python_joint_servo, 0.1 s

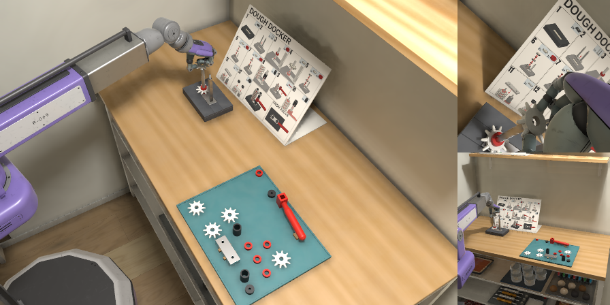R joints 1 92 174 -13 -55 18, 820 -29 150, 2 -4 -100, 97 -26 3, 15, tips 17 23 104, 17 73 105, 7 34 78, -8 30 71, -17 31 63. Torso joints 708. Base. Camera 29 -940 1172, 45 44 -78, 70 -71 0
arm.servo_j([0.012, 1.602, 0.174, -0.220, -0.957, 0.307])
arm.gripper.move(0.015)
arm.move_thumb(0.017, 0.023, 0.104)
arm.move_index(0.017, 0.073, 0.105)
arm.move_middle(0.007, 0.034, 0.078)
arm.move_ring(-0.008, 0.030, 0.071)
arm.move_little(-0.017, 0.031, 0.063)
torso.move(0.708)
base.move(0.000, 0.000, 0.000)

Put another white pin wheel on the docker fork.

arm.servo_j([0.012, 1.587, 0.174, -0.222, -0.942, 0.311])
arm.gripper.move(0.012)
arm.move_thumb(0.017, 0.026, 0.104)
arm.move_index(0.018, 0.071, 0.105)
arm.move_ring(-0.008, 0.030, 0.070)
arm.move_little(-0.017, 0.031, 0.064)
